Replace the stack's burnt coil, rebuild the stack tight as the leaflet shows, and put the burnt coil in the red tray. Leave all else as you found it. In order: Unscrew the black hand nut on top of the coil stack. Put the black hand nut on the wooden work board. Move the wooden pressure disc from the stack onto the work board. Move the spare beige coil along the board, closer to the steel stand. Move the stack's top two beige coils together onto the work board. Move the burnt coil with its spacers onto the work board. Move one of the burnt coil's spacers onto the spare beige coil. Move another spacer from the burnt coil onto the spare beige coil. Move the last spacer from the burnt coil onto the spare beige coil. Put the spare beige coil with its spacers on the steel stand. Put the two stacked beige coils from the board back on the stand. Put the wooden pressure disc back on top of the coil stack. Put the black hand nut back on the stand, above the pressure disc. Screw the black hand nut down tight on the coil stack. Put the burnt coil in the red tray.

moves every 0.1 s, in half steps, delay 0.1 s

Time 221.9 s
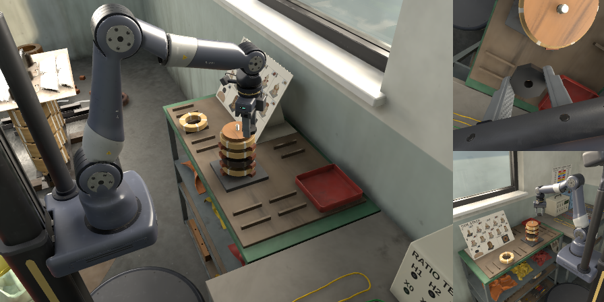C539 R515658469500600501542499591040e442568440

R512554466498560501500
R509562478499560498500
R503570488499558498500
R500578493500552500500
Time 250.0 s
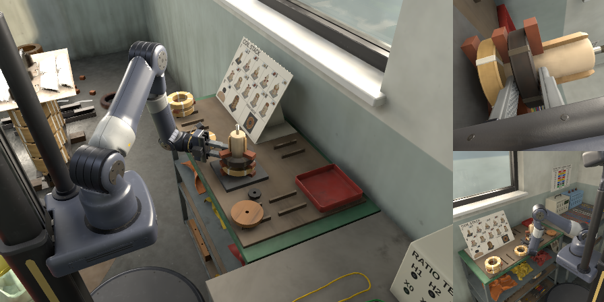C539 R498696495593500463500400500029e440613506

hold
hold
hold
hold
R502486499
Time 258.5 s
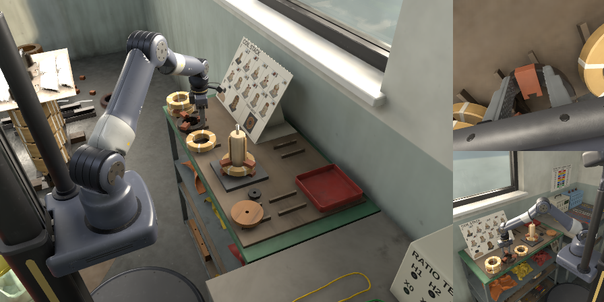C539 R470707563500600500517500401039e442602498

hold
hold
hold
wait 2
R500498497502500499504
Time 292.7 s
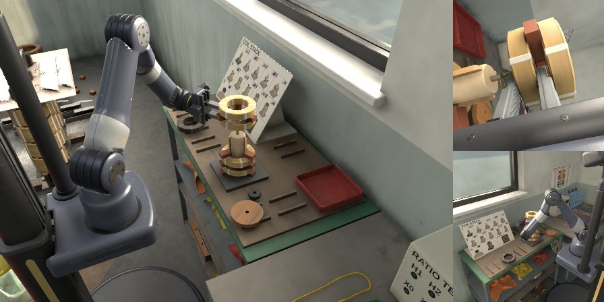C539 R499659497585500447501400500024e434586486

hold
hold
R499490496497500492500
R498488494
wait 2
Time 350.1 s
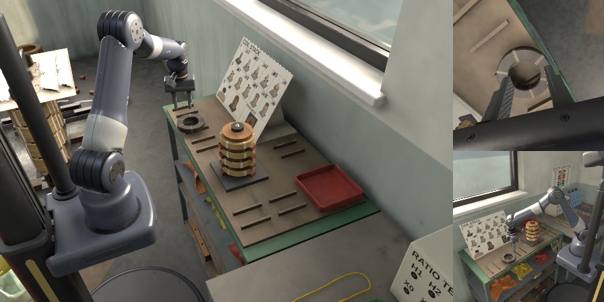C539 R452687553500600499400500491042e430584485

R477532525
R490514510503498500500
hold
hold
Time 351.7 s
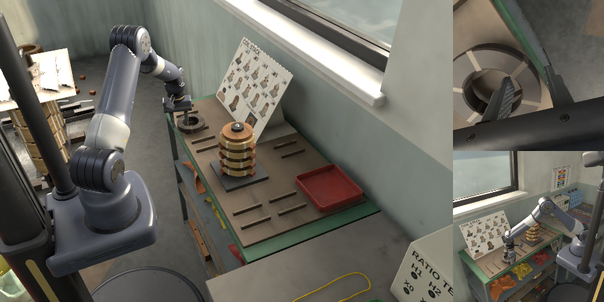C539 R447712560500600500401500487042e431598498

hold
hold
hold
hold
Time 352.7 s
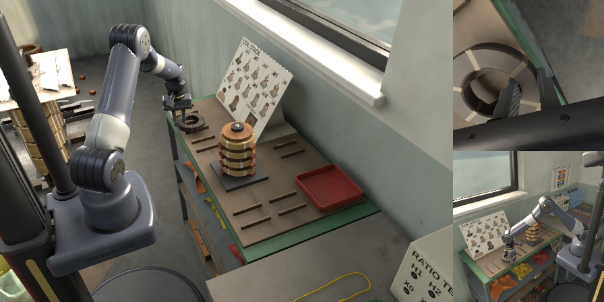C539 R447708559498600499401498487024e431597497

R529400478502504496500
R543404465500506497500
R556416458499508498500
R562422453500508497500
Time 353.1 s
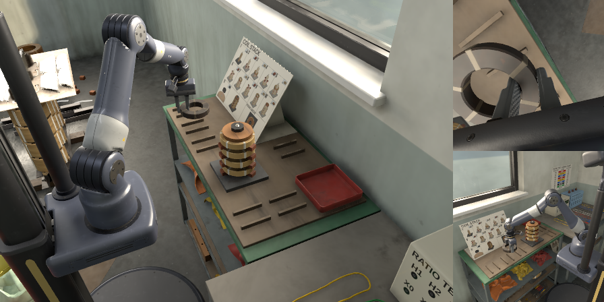C539 R454689554499600500400499491024e432587487

R565426450500508497500
R566428448500510497500
R567432449500508497500
R572434446500508497500
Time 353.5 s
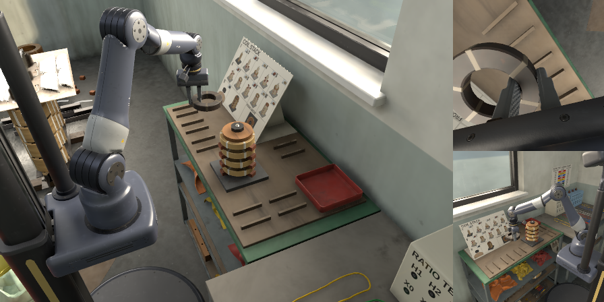C539 R468674543499600500400499498024e435579476

R572444443500508497500
R577448439500510497500
R580458437500510497500
R581466438500508497500
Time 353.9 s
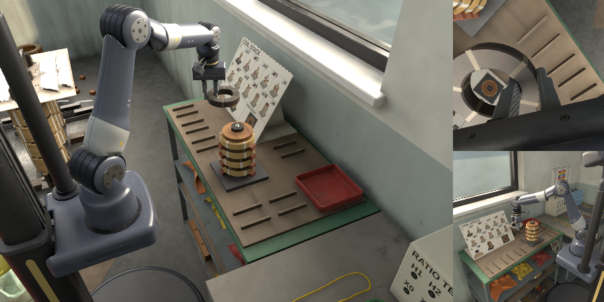C539 R485663531499600500400499505024e439575467

R583476437499508498500
R583484434500508497500
R582490433499508496500
R583492434499510496500
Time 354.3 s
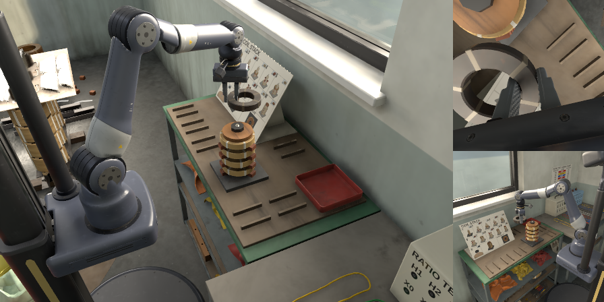C539 R503660518499600501401499511024e445575462

R583494434500510497500
R583494434500508497500
R583494434498508497500
R585498433498510497500
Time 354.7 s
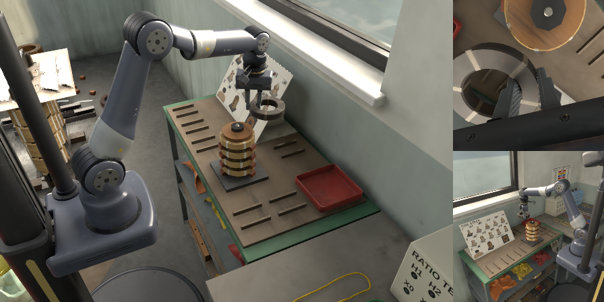C539 R521660504499600500402499517024e454578458

R582506435500510497500
R580514434500508497500
R577524439499508496500
R577536439499510496500
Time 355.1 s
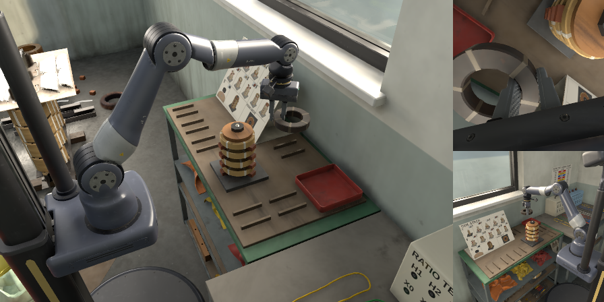C539 R539663490499600500403499524024e465584455

R572546443500510497500
R566554448500508497500
R561562451499508496500
R558568454498508497500
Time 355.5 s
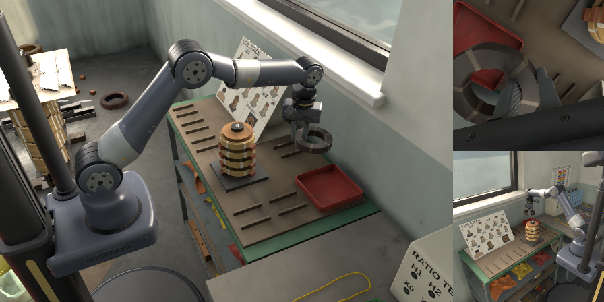C539 R555675478499600501405499531024e477593451

R555572456499508498500
R551568461500506497500
R538552471499504496500
R525532481499502496500
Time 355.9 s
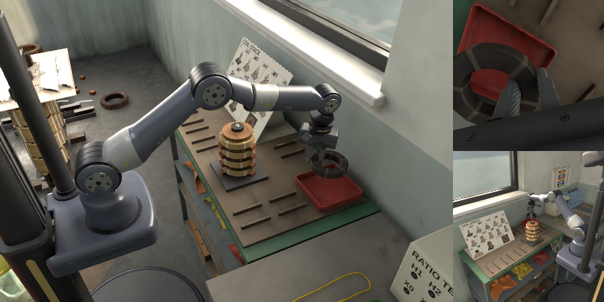C539 R567691469498600500407498536024e488607449

R513512490
hold
hold
hold
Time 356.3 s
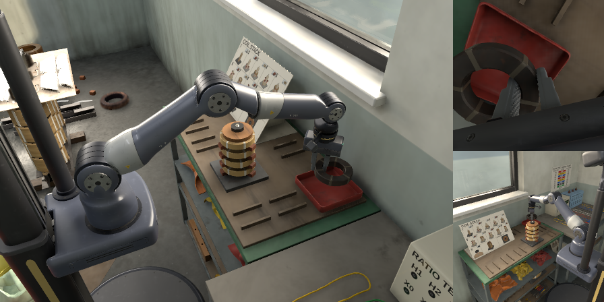C539 R569695467499600500407499536024e491612448

hold
R500494500499500496500
R498504501
R498522504
R498548504
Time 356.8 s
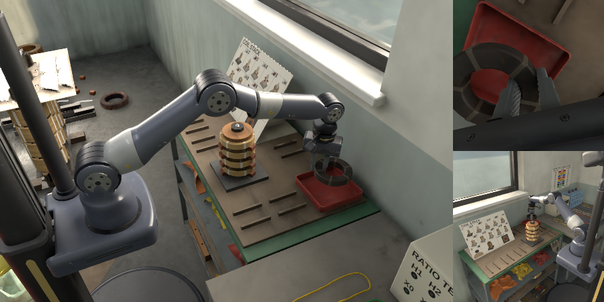C539 R569696468500600500407500536024e491611448

R498568504
R497566502
R497550500
R499528498
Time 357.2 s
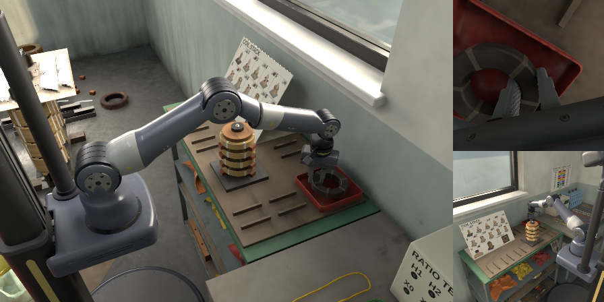C539 R569711469500600500407499536024e494618449

R499514498
R499504498
hold
hold
R499494498
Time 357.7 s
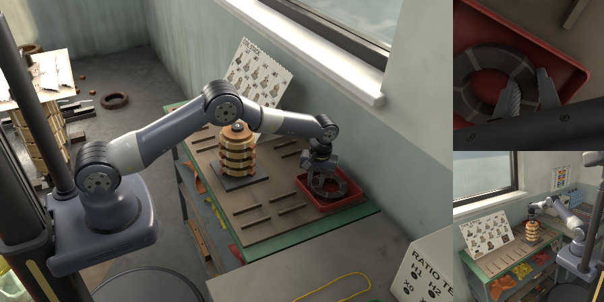C539 R569714469500600500407500536024e495620450

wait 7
R497498500500500500515
R497498500500500500512
hold
R499500498
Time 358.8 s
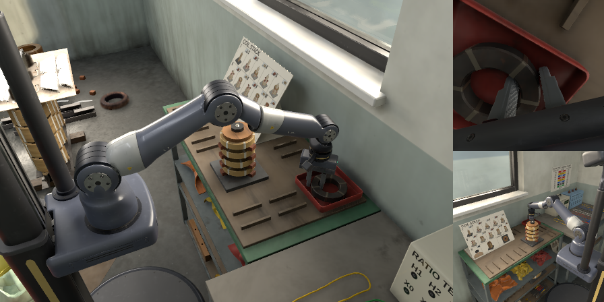C539 R569714469500600500407500536035e495620450

R499498498
R499488498
R499470498
R497442500
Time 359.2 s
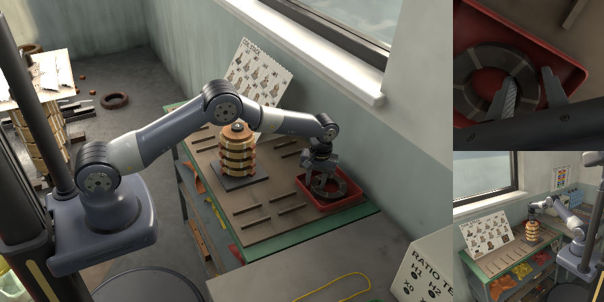C539 R569712469500600500407500536036e495619449

R493422498500500500524
R481412492
R466414485
R451422479
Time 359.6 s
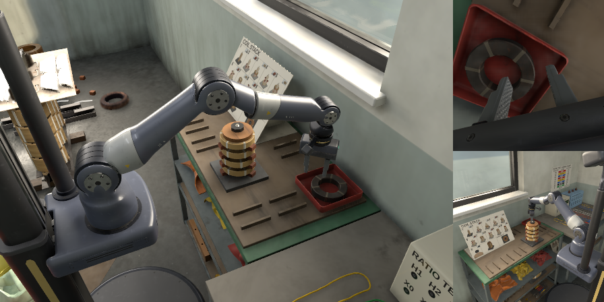C539 R566696468500600500407500536052e490610448

R446434476
R455452481
R468468487
R482486493
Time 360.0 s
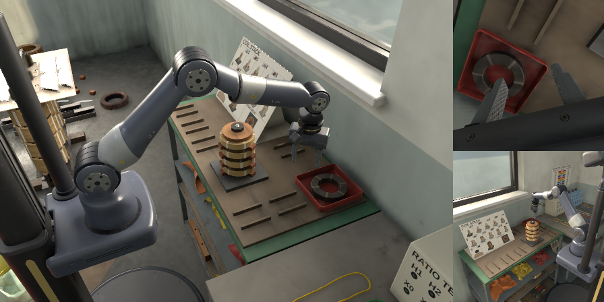C539 R556684463501600500407500536060e481595445

hold
hold
hold
hold
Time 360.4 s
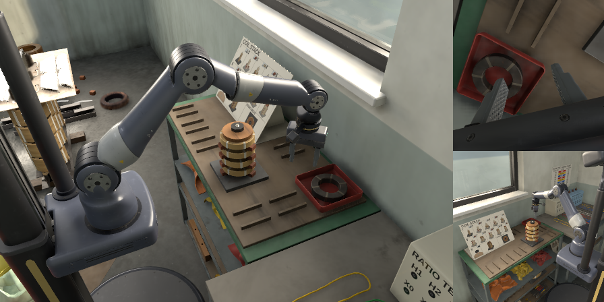C539 R555683463500600500407500536060e479593444

hold
R497498500
hold
hold
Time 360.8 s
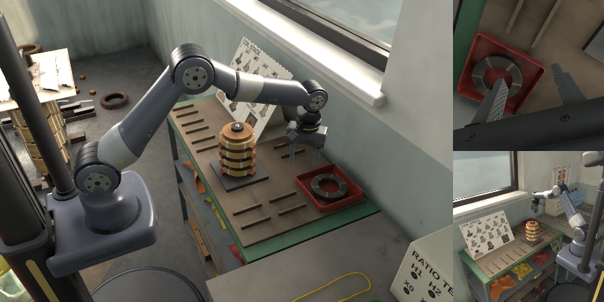C539 R555683463500600500407500536060e479593444

hold
hold
hold
hold
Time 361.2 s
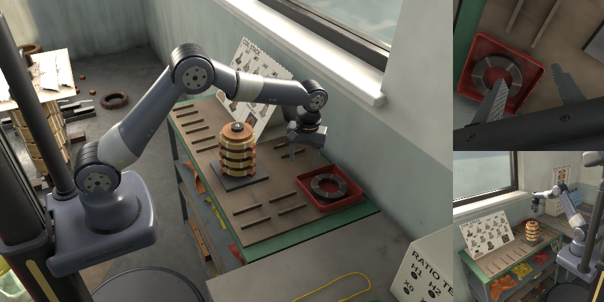C539 R555683463500600500407500536060e479593444

done
